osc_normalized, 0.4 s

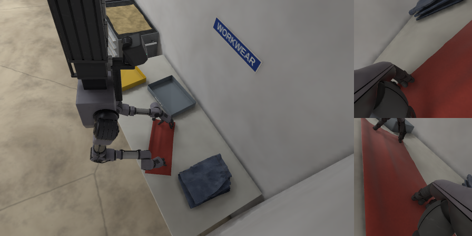R 339 -176 815, 1 1 -100, 86 52 2, 96, tips 15 -8 123, 26 105 125, 5 107 125, -16 106 122, -40 103 103. L 462 174 815, 2 0 -100, -94 35 -2, 96, tips 15 12 123, 26 -105 125, 5 -105 125, -16 -107 122, -40 -102 103. Base. Camera 141 -817 2415, 22 54 -81, 97 -17 16

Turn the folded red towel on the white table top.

[0.000, 0.000, 0.000, 0.000, 0.000, 0.000, -1.00, 0.000, 0.000, 0.000, 0.000, 0.000, 0.000, 0.000, 0.000, 0.000, 0.000, 0.000, 0.000, 0.000, 0.000, 0.000, 0.000, 0.000, 0.000, 0.000, 0.000, 0.000, -1.00, 0.000, 0.000, 0.000, 0.000, 0.000, 0.000, 0.000, 0.000, 0.000, 0.000, 0.000, 0.000, 0.000, 0.000, 0.000, 0.166, 0.535, -0.350]
